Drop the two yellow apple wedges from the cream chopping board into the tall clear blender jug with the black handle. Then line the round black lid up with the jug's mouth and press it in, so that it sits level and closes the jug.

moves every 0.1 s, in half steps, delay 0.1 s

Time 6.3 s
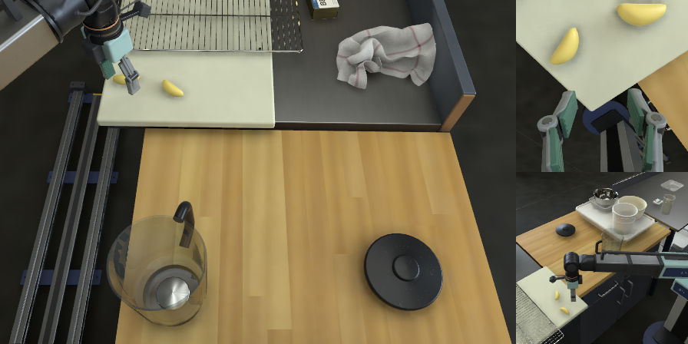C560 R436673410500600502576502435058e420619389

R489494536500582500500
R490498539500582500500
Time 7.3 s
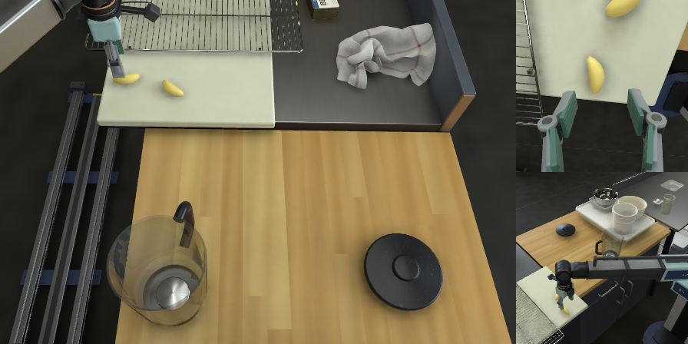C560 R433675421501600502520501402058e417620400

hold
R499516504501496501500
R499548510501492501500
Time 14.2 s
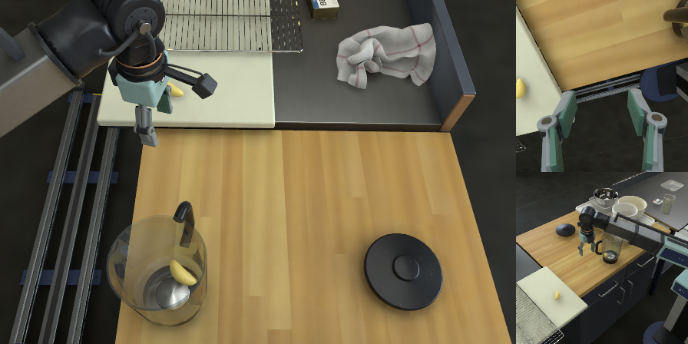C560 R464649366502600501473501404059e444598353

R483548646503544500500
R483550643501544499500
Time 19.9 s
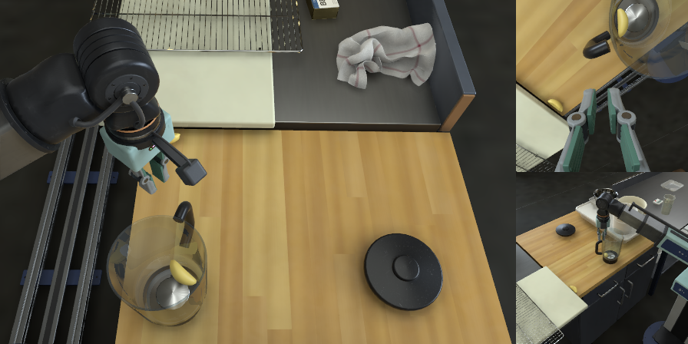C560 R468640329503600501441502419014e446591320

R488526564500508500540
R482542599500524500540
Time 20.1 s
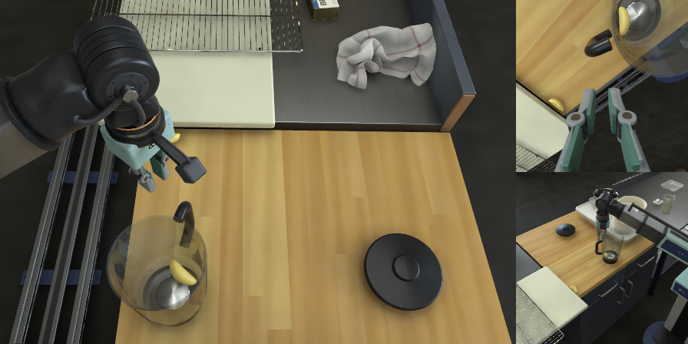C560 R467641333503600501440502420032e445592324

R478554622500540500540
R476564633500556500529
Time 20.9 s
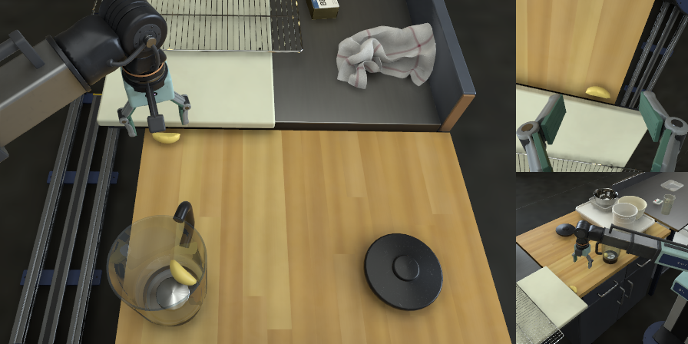C560 R459666374502600499403501476083e441612360

R483602592501548499500
R487590569503530500500
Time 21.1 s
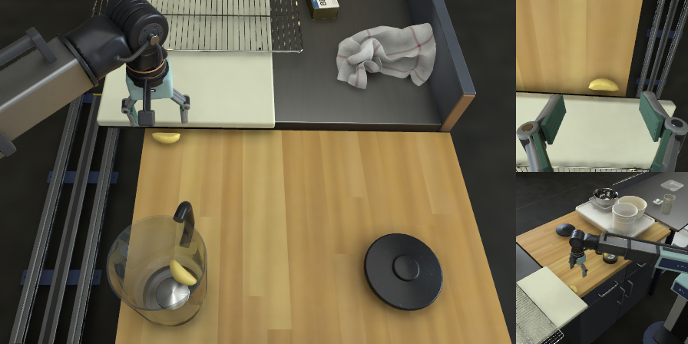C560 R458674382502600498400502492083e440620367

R493574544501516501500
R496548523
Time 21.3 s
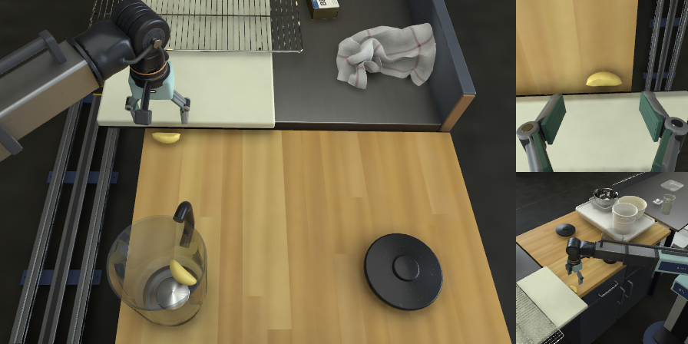C560 R457681387502600498400502498083e440625371

hold
hold
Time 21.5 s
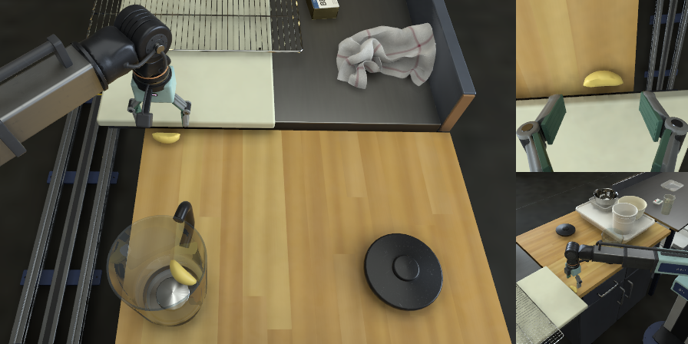C560 R456684388501600498400501499083e440628372

hold
hold
R501532501
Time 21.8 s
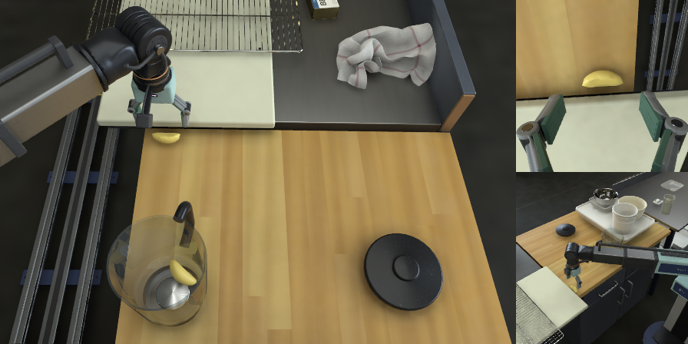C560 R456684388501600499400501499083e440628372

R501564501
R500580503
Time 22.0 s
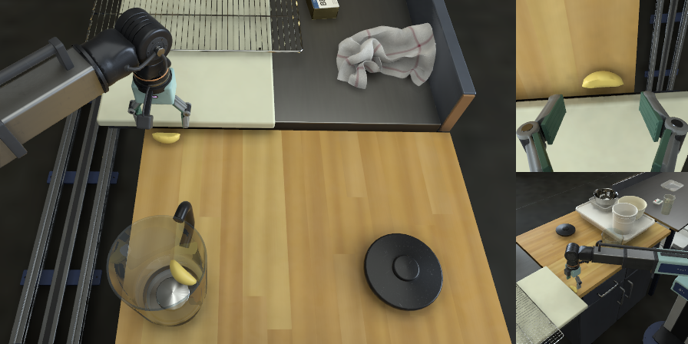C560 R457688388501600499400501499083e440632372

R499574501
R499548501
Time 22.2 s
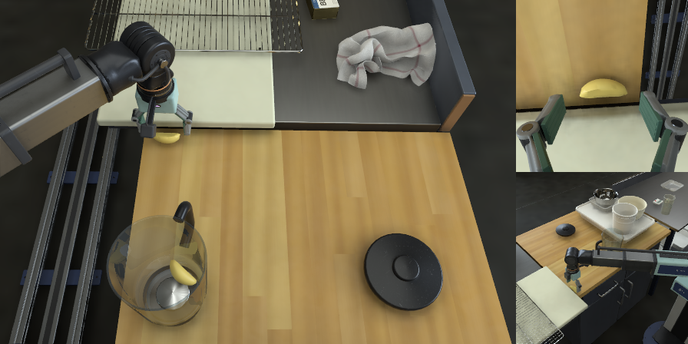C560 R456695389501600499400501499083e440637372

R499526501
hold
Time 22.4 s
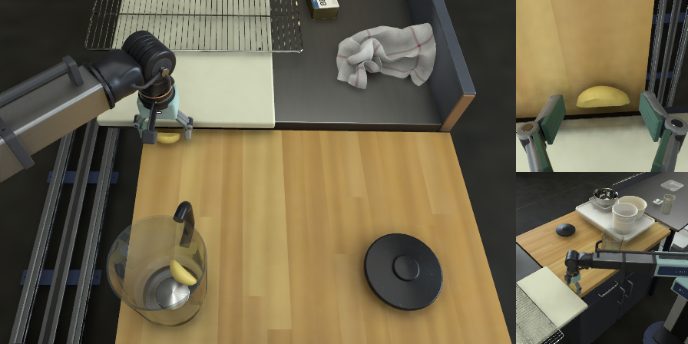C560 R456698389501600499400501499083e440640373

R500504500
hold
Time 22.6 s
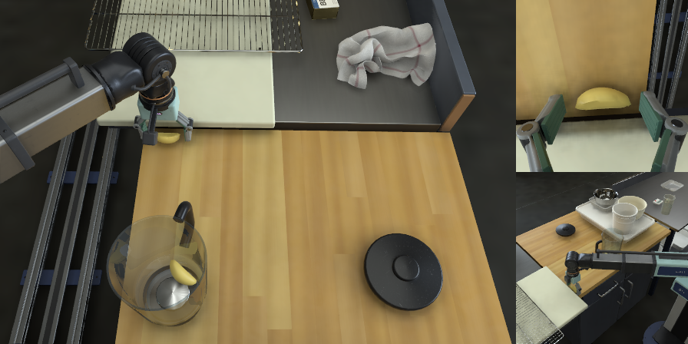C560 R456698389501600499400501499083e440640373

R500500500500500500465
R500500500
hold
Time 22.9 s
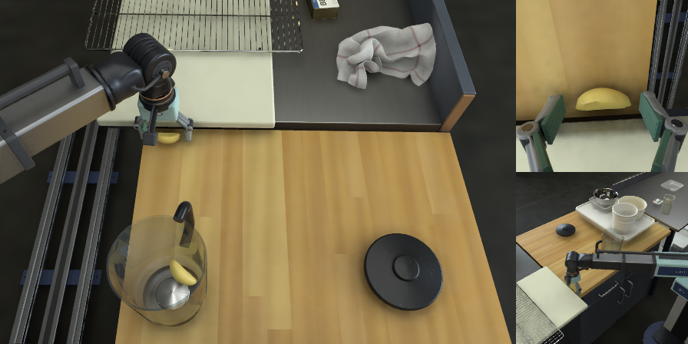C560 R456698389501600499400501499083e440640373

hold
hold
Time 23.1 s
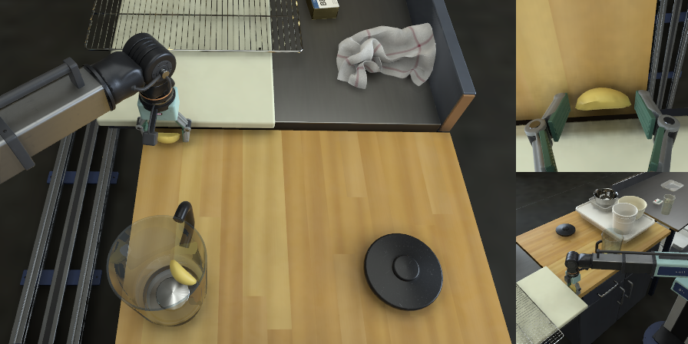C560 R456698389501600499400501499061e440640373

hold
hold
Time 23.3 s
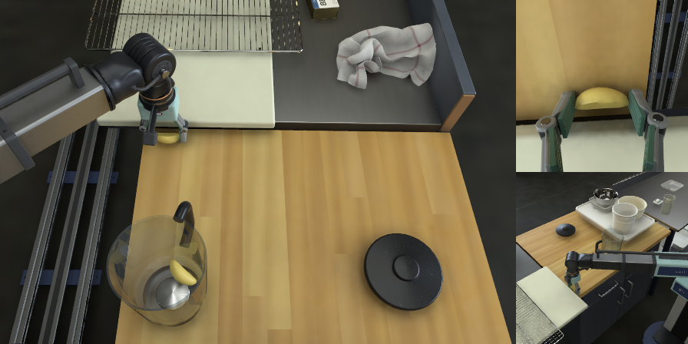C560 R456698389501600499400501499060e440640373

hold
R500468497
R501434493
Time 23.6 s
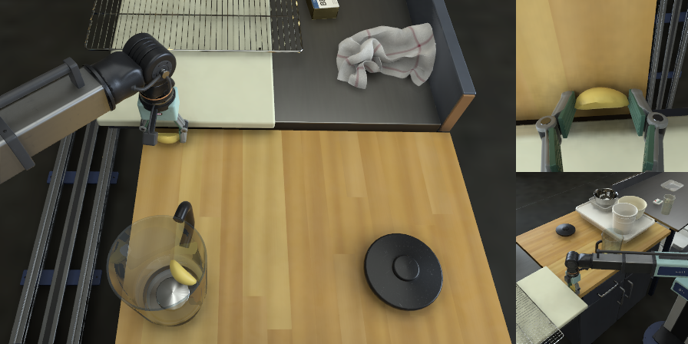C560 R456698389501600499400501499060e440640373

R502394480
R504376466
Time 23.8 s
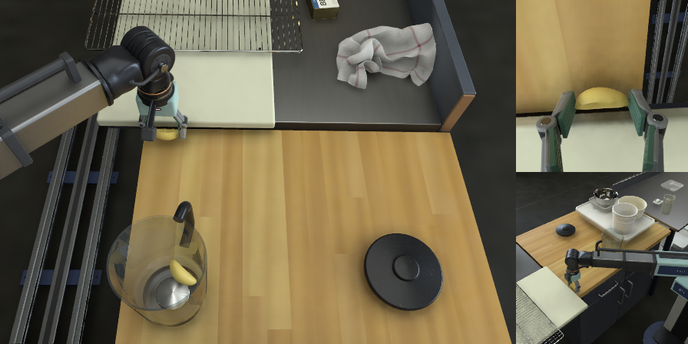C560 R457690388502600499400502499060e440633372

R505370449
R509374433
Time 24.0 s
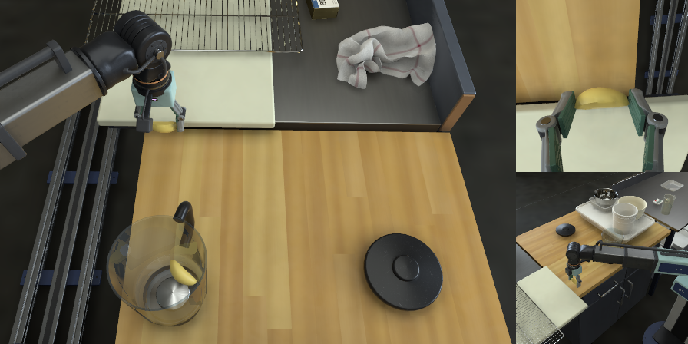C560 R457679384502600499400502499060e440624368

R512382417
R514390406
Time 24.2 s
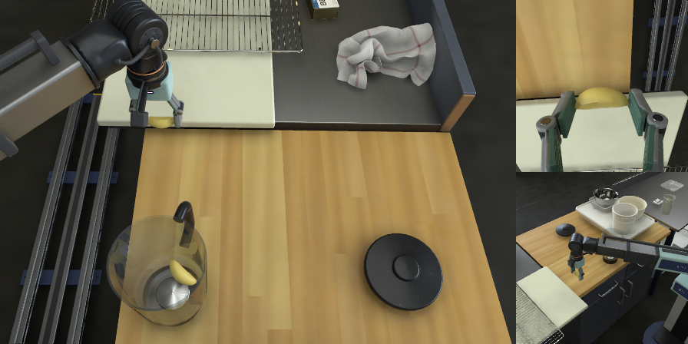C560 R458669378502600499400502499060e440615363

R515398396
R516402389
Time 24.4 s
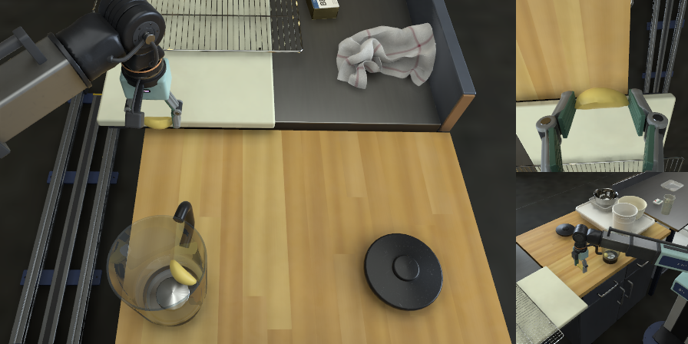C560 R459660370501600499400501499060e441608355

R520410381
R521418374
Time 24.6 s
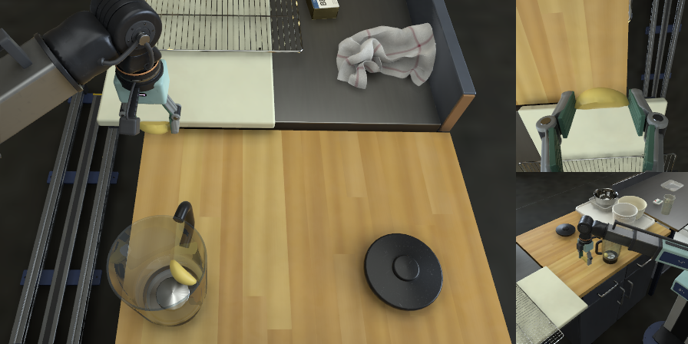C560 R460652360501600499400501499060e442601347

R525428370
R524436367
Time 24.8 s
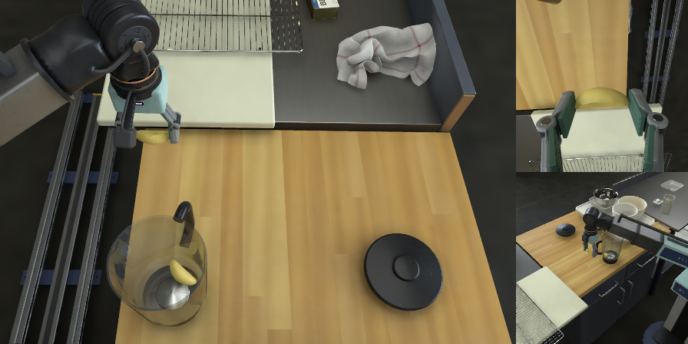C560 R462646350501600499400501499060e443596338

R524444364
R523452360
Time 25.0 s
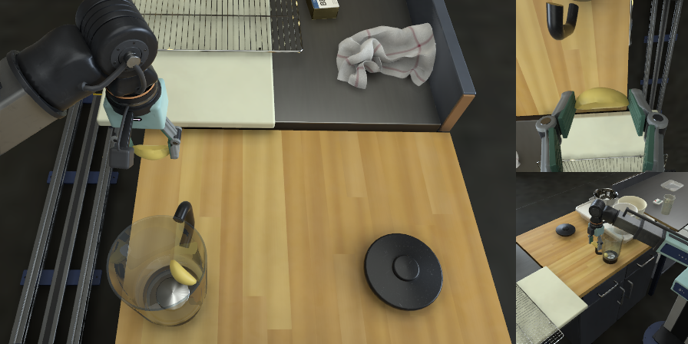C560 R464641339501600499400501499060e444592328

R521462358
R521474358
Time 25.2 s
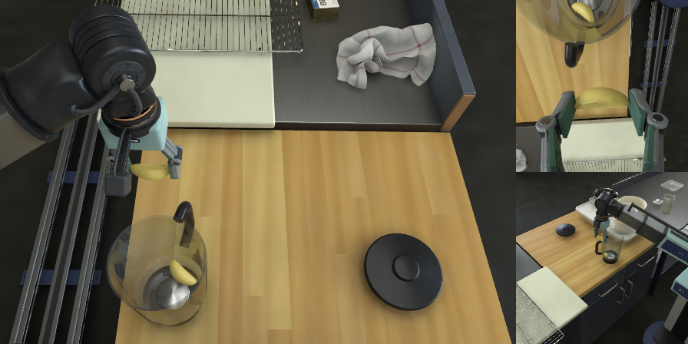C560 R466637327501600499400501499060e445589318

R521490361
R521508371
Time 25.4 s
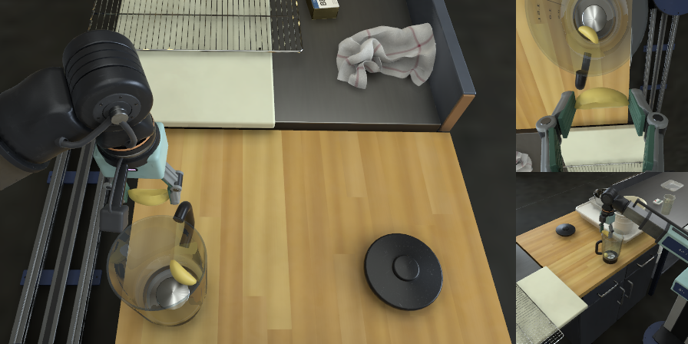C560 R467636316501600499400501499060e447588308

R515528401
R509542436
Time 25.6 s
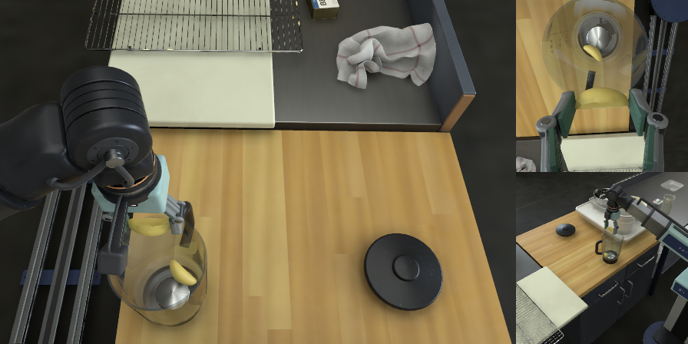C560 R469637306501600499400501499060e448589300

R504536469
hold
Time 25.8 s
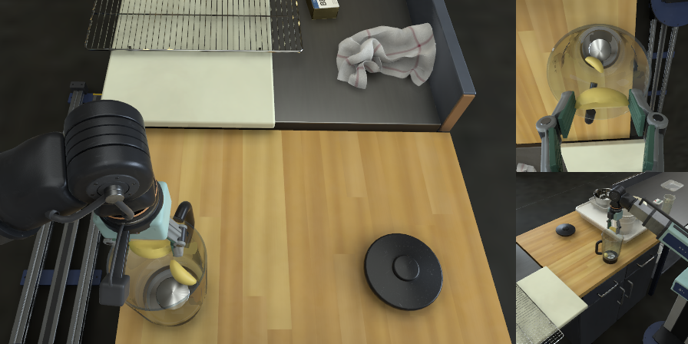C560 R469641302501600499400501499060e448592297

R501506496
hold
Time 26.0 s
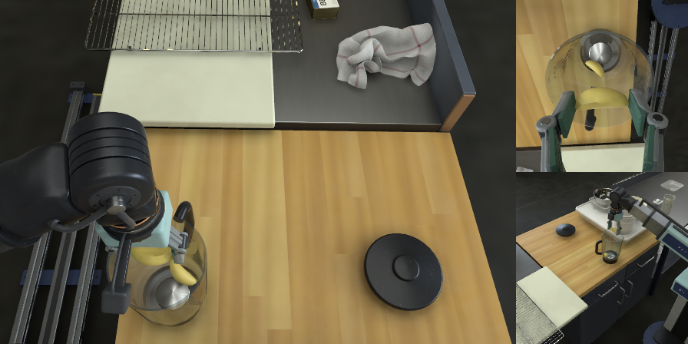C560 R469642302501600499400501499060e448593297

hold
hold
R500500500500500500530
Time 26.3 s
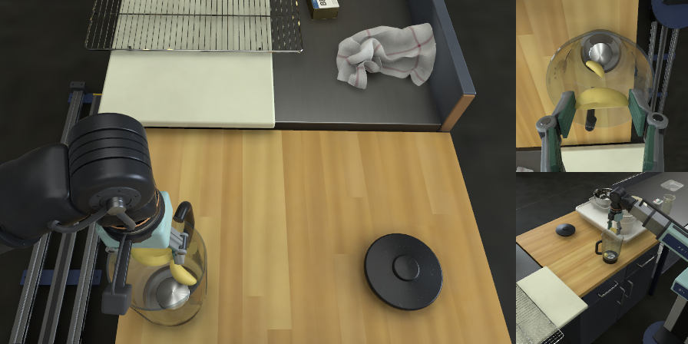C560 R469642302501600499400501499060e448593297

hold
hold
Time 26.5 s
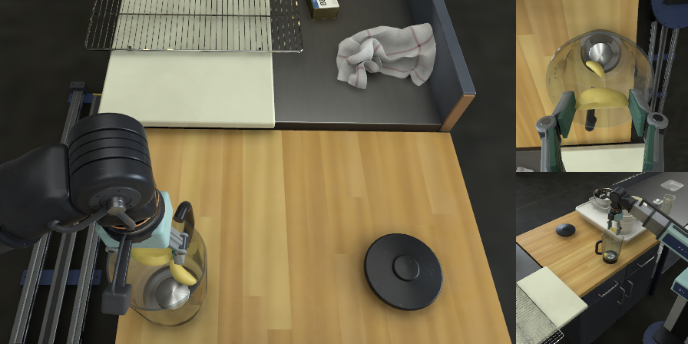C560 R469642302501600499400501499073e448593297

hold
hold
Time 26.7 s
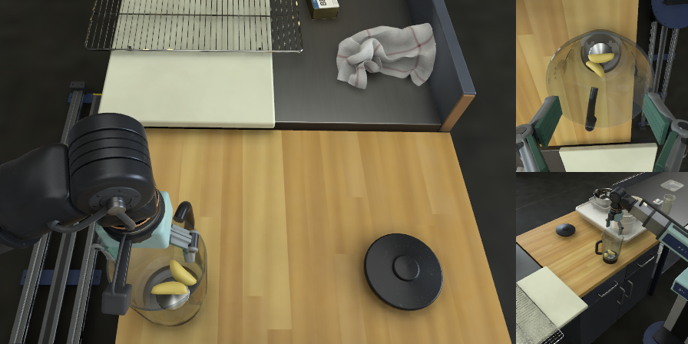C560 R469642302501600499400501499090e448593297

hold
R511494502
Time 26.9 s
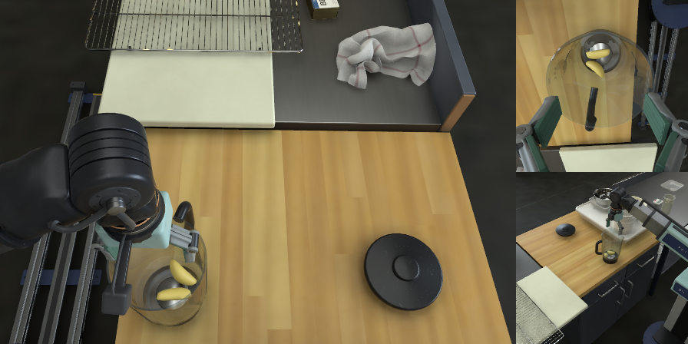C560 R469642302501600499400501499090e448593297

R533482505
R566478510
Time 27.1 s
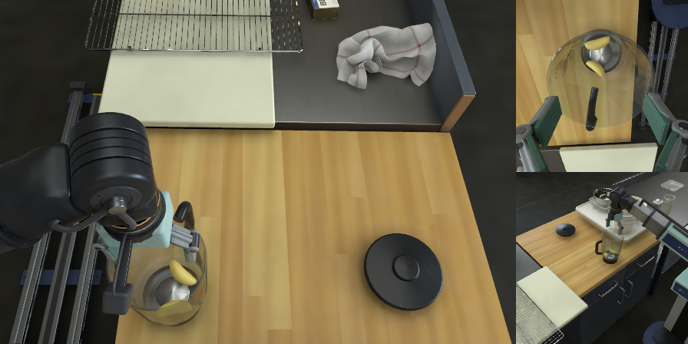C560 R471641302501600499400501499090e449592297

R602484515
R627498519
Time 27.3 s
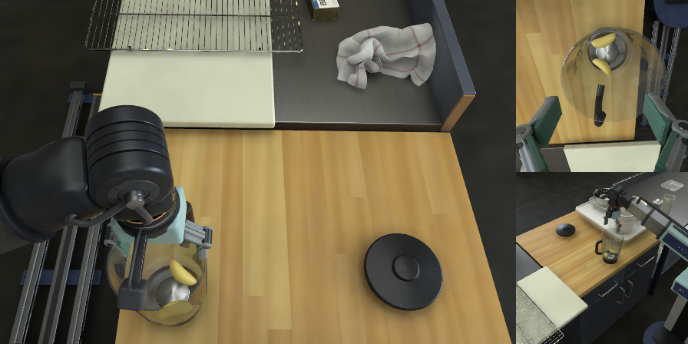C560 R478639303501600499400501499090e456590298

R643512520
R649522519
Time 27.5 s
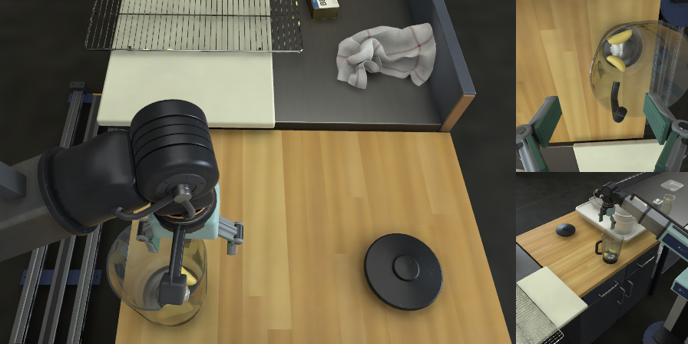C560 R489640304501600499400501499090e467590300

R650530518
R650536518
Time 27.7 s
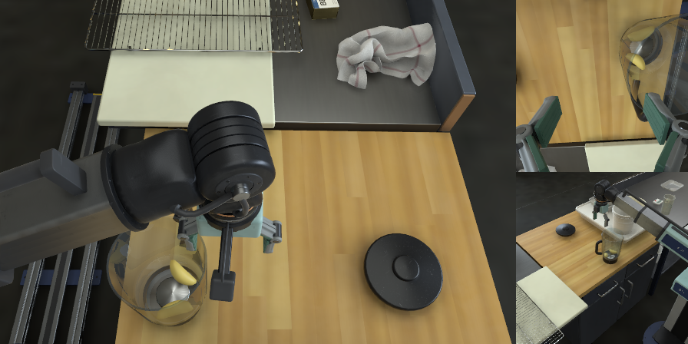C560 R502642306501600499400501499090e480592302

R651544519
R650550518
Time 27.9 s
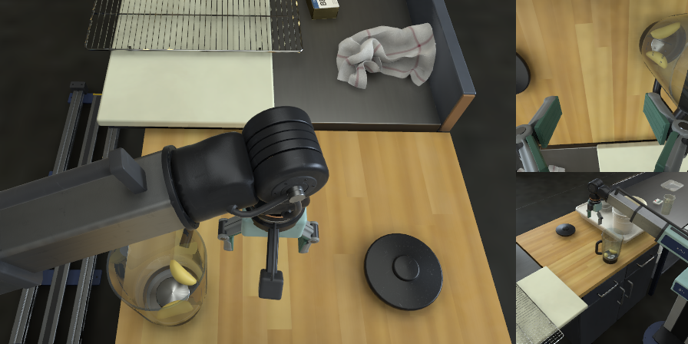C560 R514645307501600499400501499090e492594303

R647554518
R641558518
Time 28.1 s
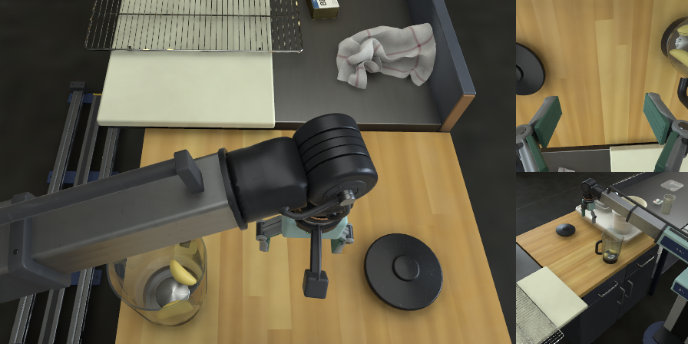C560 R526650309501600499400501499090e504598305

R639560518
R639566518
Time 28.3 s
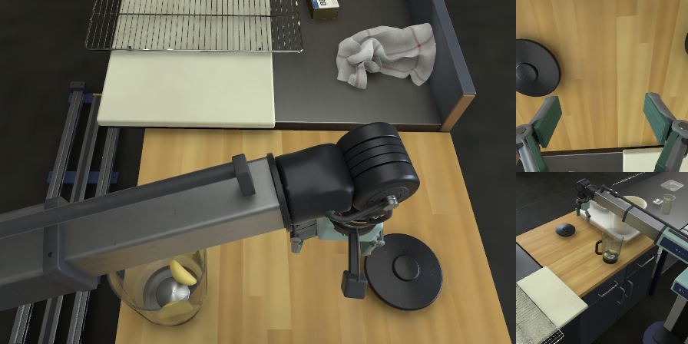C560 R538654310501600499400501499090e515602306

R639572518
R634580517
